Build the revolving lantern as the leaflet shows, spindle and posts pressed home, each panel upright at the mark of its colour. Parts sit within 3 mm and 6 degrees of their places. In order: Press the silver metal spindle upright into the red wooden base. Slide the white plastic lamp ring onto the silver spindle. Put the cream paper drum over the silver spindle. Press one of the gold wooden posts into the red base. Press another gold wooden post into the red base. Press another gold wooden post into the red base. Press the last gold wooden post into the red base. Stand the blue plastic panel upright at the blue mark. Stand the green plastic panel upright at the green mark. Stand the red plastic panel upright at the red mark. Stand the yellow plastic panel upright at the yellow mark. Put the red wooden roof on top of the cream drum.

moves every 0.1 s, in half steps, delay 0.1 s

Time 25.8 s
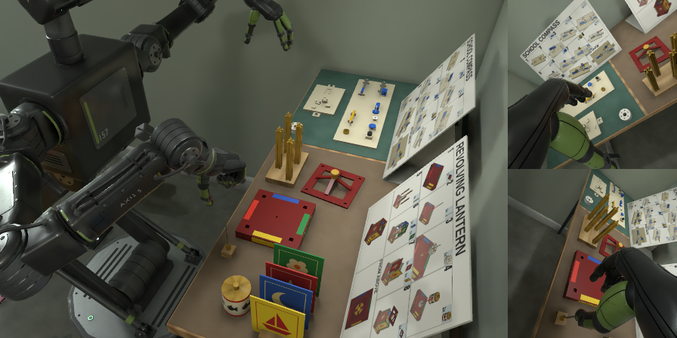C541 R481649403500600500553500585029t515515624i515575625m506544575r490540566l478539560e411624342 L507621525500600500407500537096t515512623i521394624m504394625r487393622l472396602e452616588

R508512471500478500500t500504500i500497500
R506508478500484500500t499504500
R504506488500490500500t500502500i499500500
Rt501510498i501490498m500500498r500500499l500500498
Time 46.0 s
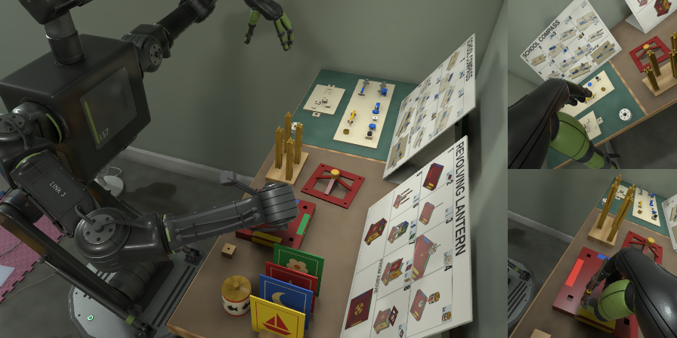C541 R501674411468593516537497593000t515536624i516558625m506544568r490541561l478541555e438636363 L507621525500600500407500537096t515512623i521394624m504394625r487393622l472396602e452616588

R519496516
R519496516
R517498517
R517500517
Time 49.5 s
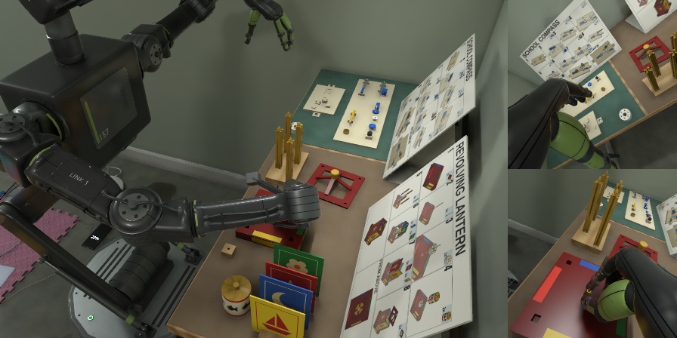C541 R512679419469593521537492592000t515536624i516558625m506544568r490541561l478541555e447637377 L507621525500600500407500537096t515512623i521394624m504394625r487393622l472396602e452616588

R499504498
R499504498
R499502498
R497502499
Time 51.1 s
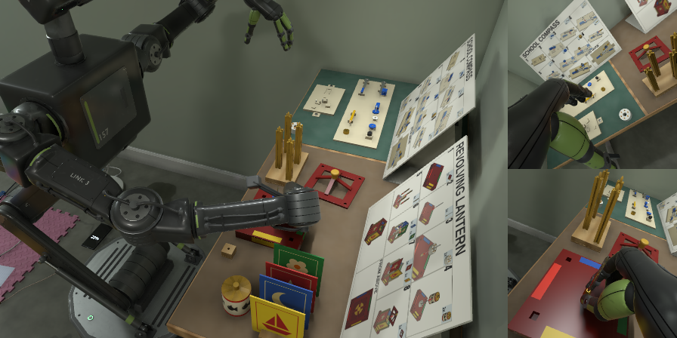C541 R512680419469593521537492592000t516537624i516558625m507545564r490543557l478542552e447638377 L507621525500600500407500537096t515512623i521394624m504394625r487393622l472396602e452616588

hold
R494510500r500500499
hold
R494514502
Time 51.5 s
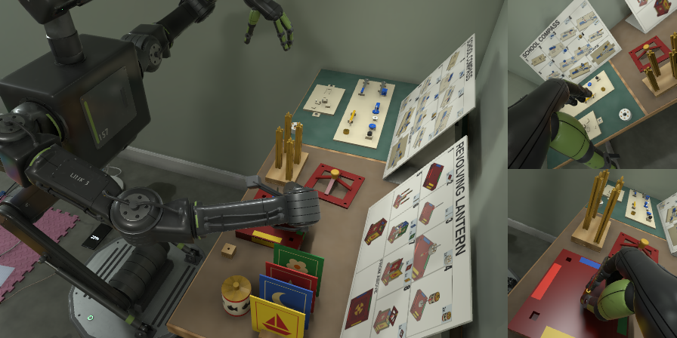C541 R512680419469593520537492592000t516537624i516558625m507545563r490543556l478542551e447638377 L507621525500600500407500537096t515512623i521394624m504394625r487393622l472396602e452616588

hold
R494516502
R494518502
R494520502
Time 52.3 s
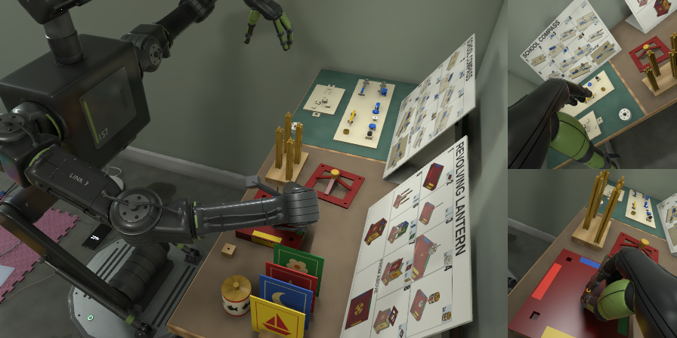C541 R512681419469593520537492592000t516538624i516558625m507545563r490543556l478542551e447638377 L507621525500600500407500537096t515512623i521394624m504394625r487393622l472396602e452616588

hold
R494520502
R494522502
hold
R495524504
R494526502
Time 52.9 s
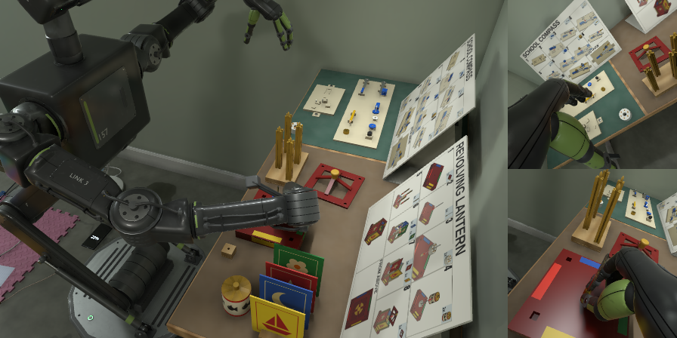C541 R512681419469593520537492592000t517538624i516558625m507545563r490543556l478542551e447638377 L507621525500600500407500537096t515512623i521394624m504394625r487393622l472396602e452616588

R493528503
hold
hold
R494526502
R494522502
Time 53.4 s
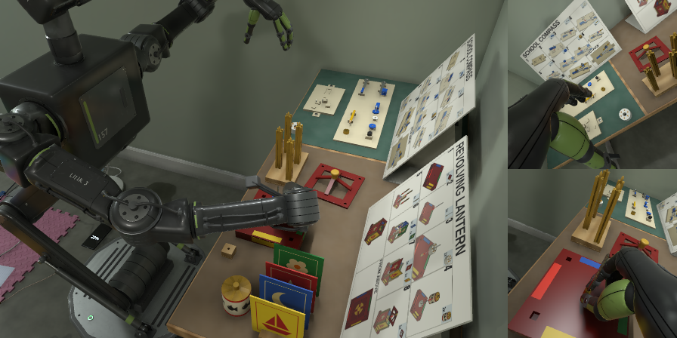C541 R512681419470593520537492592000t517538624i516558625m507545563r490543556l478542551e447638377 L507621525500600500407500537096t515512623i521394624m504394625r487393622l472396602e452616588

R494520502
R494516502
R496512501
R496508501
R496504501
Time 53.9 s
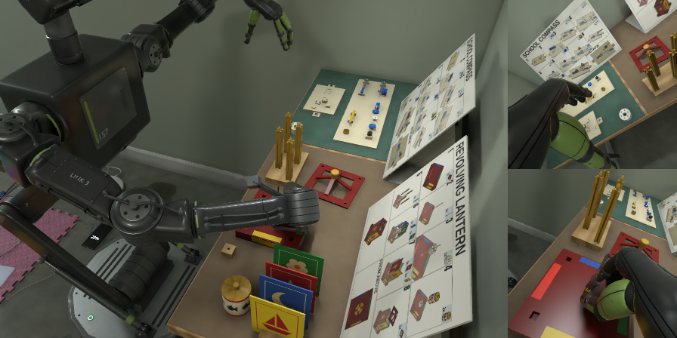C541 R512681419469593520537492592000t517538624i516558625m507545563r490543556l478542551e448638378 L507621525500600500407500537096t515512623i521394624m504394625r487393622l472396602e452616588

R496500501
R496498500
R496494500
R497490499t501512496i502489496
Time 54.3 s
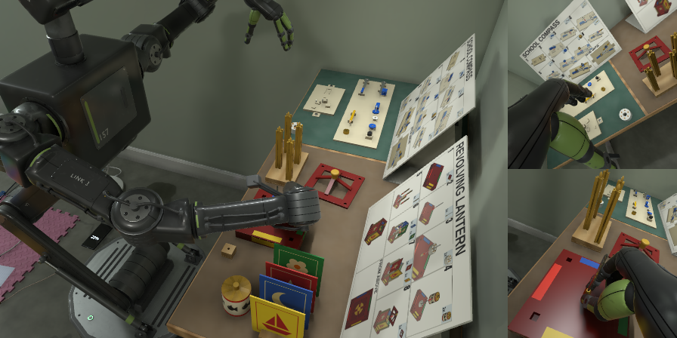C541 R512680419469593520537492593000t516537624i516558625m507545563r490543556l478542551e447638377 L507621525500600500407500537096t515512623i521394624m504394625r487393622l472396602e452616588

R497488499t501507498i501493498
Rt501506498i501494498r500500501
Rm500500501l501500501
Rl501499501
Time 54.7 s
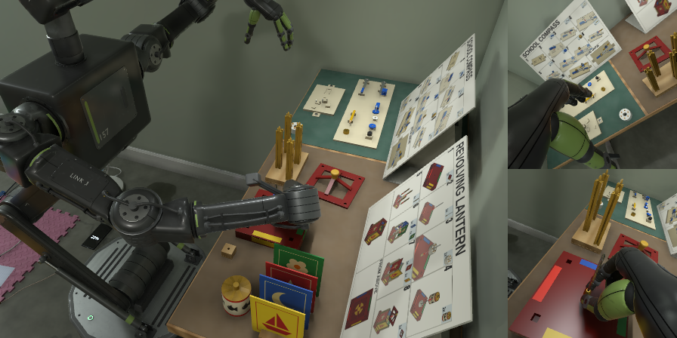C541 R512679419469593520537492592000t516537624i516558625m507545563r490543556l478542551e447638377 L507621525500600500407500537096t515512623i521394624m504394625r487393622l472396602e452616588

Ri501494498m500499502r500500501
hold
R497494499
R497492499
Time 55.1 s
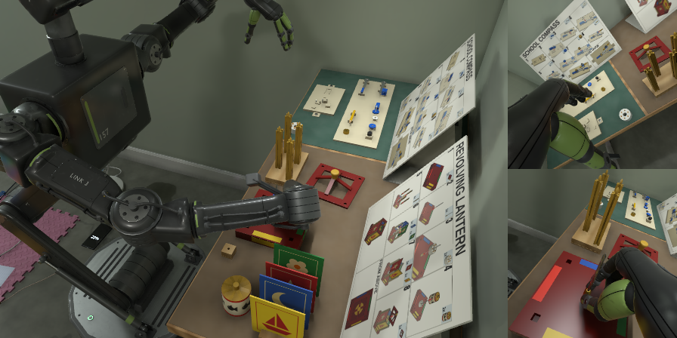C541 R512679419469593521537492592000t516537624i516558625m507544565r490542557l479541552e447638377 L507621525500600500407500537096t515512623i521394624m504394625r487393622l472396602e452616588

R497490499
R497492499
R497492499
R496492501
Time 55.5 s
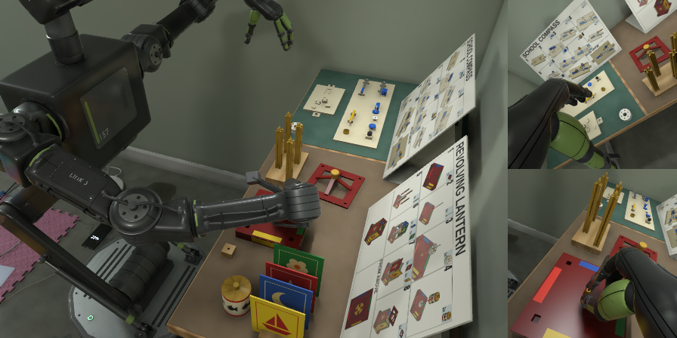C541 R512678419469593521537492592000t516537624i516558625m507544565r490543558l479541552e447637377 L507621525500600500407500537096t515512623i521394624m504394625r487393622l472396602e452616588

hold
R497496499
hold
hold
R497500499
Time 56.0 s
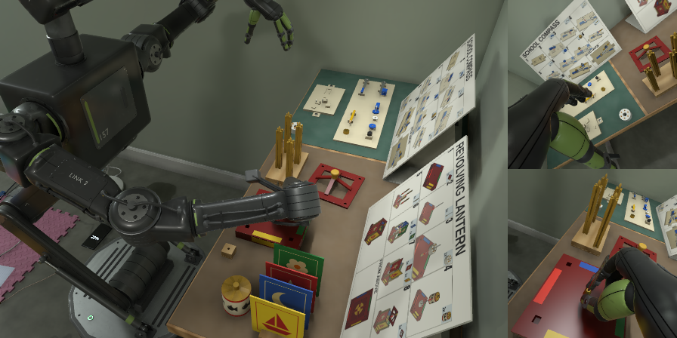C541 R512677419469593521537492592000t516537624i516558625m507544565r490543558l479541552e447637376 L507621525500600500407500537096t515512623i521394624m504394625r487393622l472396602e452616588

R499502498
R500504500
R499504503
R498504501
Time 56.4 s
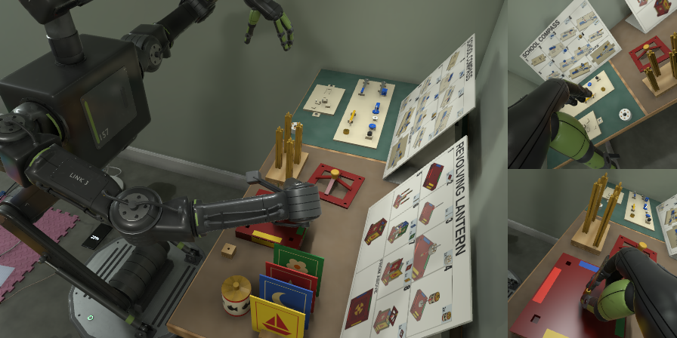C541 R512678419469593521537492592000t516537624i516558625m507544565r490543558l479541552e447637377 L507621525500600500407500537096t515512623i521394624m504394625r487393622l472396602e452616588

R497504499
R497506497e499496498
R497508497t502508498i501493498
R499506498t502506499i501495499m500501499
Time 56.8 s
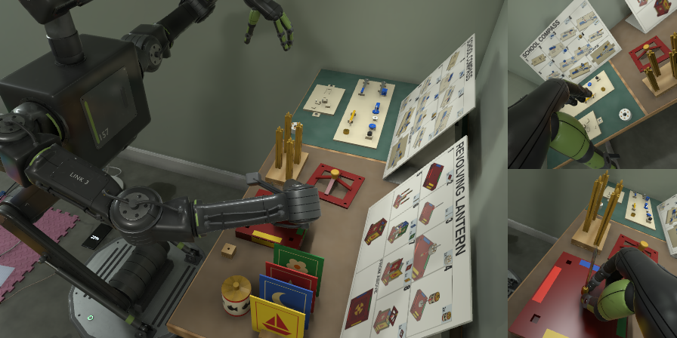C541 R512679419469593520537492593000t517540623i516555624m507544565r490543558l479541552e447637377 L507621525500600500407500537096t515512623i521394624m504394625r487393622l472396602e452616588

Rt499502500i500497499
R498500501t498498500i500500499m500500502r500499502l500500501
Rt498493501i499505501m500501504r500498504l500499503
Rt499490501i499509501m500499505r500498507l501498507
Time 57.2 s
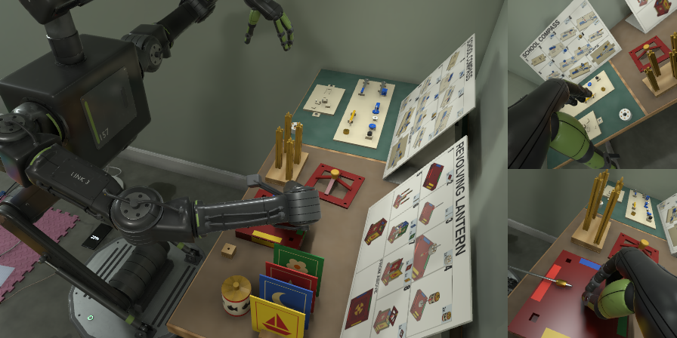C541 R512680419469593521537492592000t516541623i516554624m507544566r490542558l478541553e448637377 L507621525500600500407500537096t515512623i521394624m504394625r487393622l472396602e452616588

Rt499491501r500499506
Rm500500502r500500504l500499504
Rm500500502r500500502
hold
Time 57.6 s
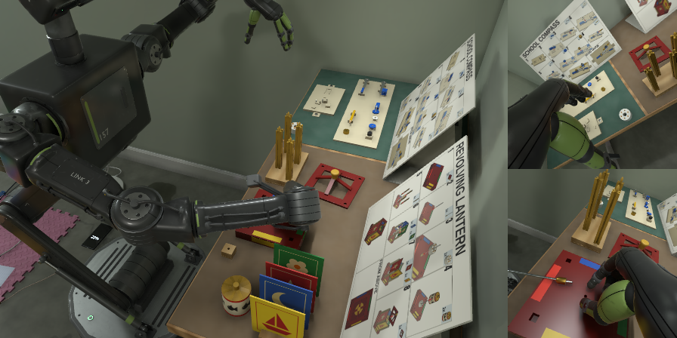C541 R512680419469593521537492592007t515531624i516563625m507544570r490540565l479539559e448638377 L507621525500600500407500537096t515512623i521394624m504394625r487393622l472396602e452616588

Rm499500502
Rm499500502
hold
Rt500499500m500500502
R496494500499500496500
R492490501495500493500i500501500
R492484501494498490500
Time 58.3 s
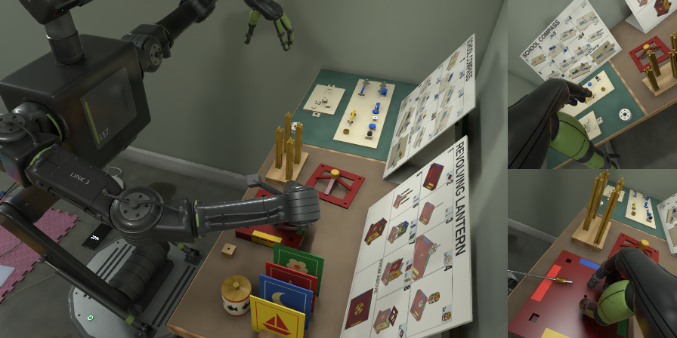C541 R512680419469593520537492593008t515530624i516563625m506544573r490540566l478539559e447638376 L507621525500600500407500537096t515512623i521394624m504394625r487393622l472396602e452616588

R490482502492498486500t500499500i499501500
R488480503491498482500m500499501
R487480505489498478500
R485484506490496476500
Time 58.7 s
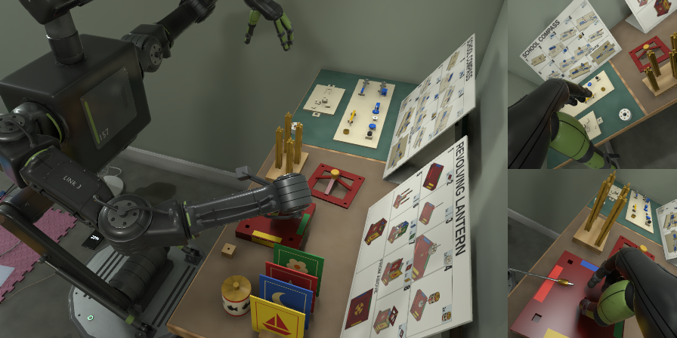C541 R511677420479597514535494593010t515529624i515564625m506544574r490540566l478539559e444636370 L507621525500600500407500537096t515512623i521394624m504394625r487393622l472396602e452616588

R485490506491498478500t500499500i500501500
R485492506489498478500
R483492507489498477500
R483494507490498476500
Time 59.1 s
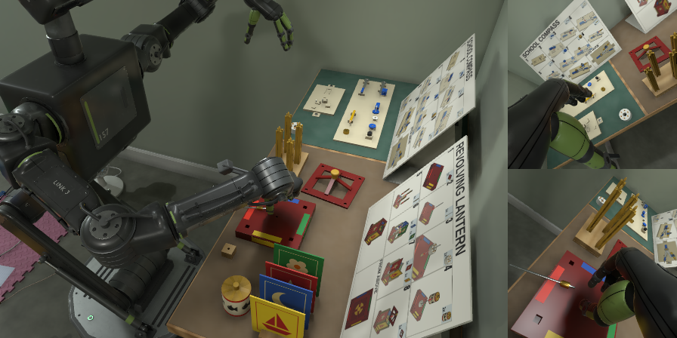C541 R509675421495600505533496594010t515529624i515565625m506543575r490540566l478539559e439636364 L507621525500600500407500537096t515512623i521394624m504394625r487393622l472396602e452616588

R483494505490498476500e476492473
R483494505491498478500e477490475
R483494505491498478500
R483496505490498476500
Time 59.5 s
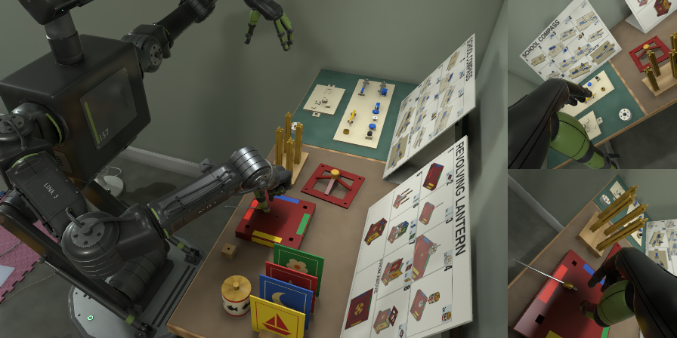C541 R506674422513599498531498595011t515528624i515565625m506543575r490540566l478539559e434634358 L507621525500600500407500537096t515512623i521394624m504394625r487393622l472396602e452616588

R484498504490498476500
R486498503492498475500
R487498505492498475500i500501500
R486498503493498477500
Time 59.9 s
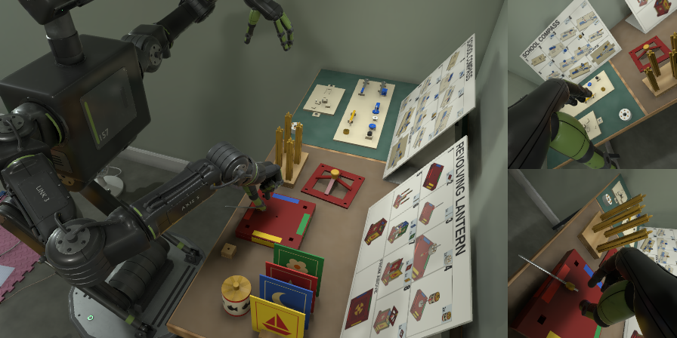C541 R504673423531595491529499596011t515528624i515565625m506543575r490540566l478539559e429634354 L507621525500600500407500537096t515512623i521394624m504394625r487393622l472396602e452616588

R487498505493498477500
R488500503492498475500
R489500504492498475500
R489500504493498477500
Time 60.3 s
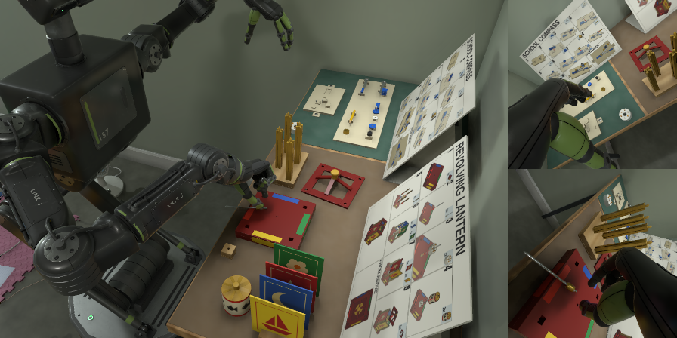C541 R502673424547587486528500596011t515528624i515565625m506543575r490540566l478539559e425635351 L507621525500600500407500537096t515512623i521394624m504394625r487393622l472396602e452616588

R488502503493498477500
R488506503494498474500
R488510503494498474500
R488512503497498475500
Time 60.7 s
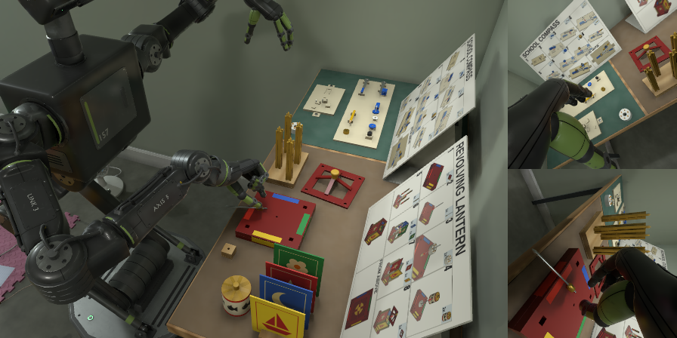C541 R501673424562576483527500596011t515528624i515565625m506543575r490540566l478539559e421639349 L507621525500600500407500537096t515512623i521394624m504394625r487393622l472396602e452616588

R489512500497496475500
R492514501497496475500
R494516502497496475500
R494514500497498477500
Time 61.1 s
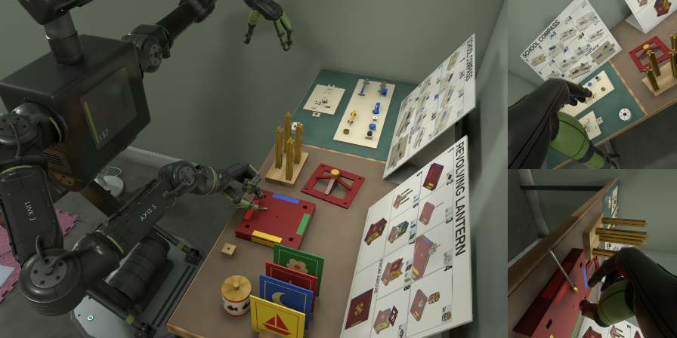C541 R500676425575563482524498597011t515528624i515565625m506543575r490540566l478539559e416646348 L507621525500600500407500537096t515512623i521394624m504394625r487393622l472396602e452616588

R494510500499498481500
R496508500499498486500
R496506500498498490500
hold
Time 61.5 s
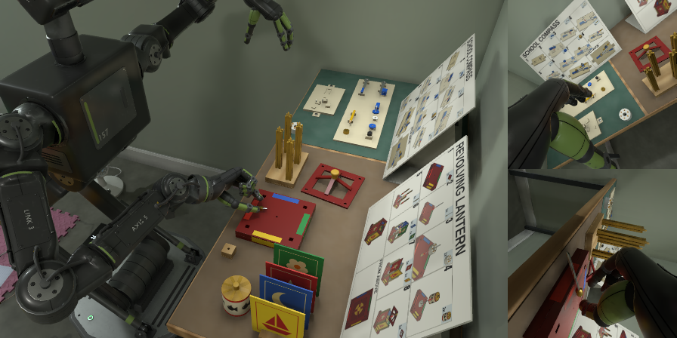C541 R499678425584552483522496597011t515528624i515565625m506543575r490540566l478539559e411654348 L507621525500600500407500537096t515512623i521394624m504394625r487393622l472396602e452616588

hold
hold
R499500498
R499502498t500504499i500497499m500500499
R497504499t500502500i500498500
